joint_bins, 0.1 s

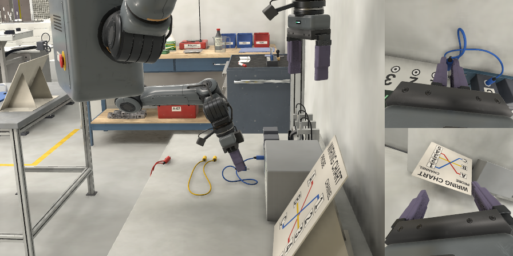R joints -10 135 20 120 -68 40 140, 389 -367 453, 0 0 -100, 0 100 0, 94. L joints 25 32 -41 101 -68 -53 86, 473 137 62, 33 -17 -93, 46 89 0, 13. Torso joints 559. Base. Camera -266 -1352 643, 35 90 -26, 93 -37 -3

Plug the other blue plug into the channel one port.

128 128 128 128 128 128 128 255 131 124 126 123 129 127 125 1 128 128 128 128
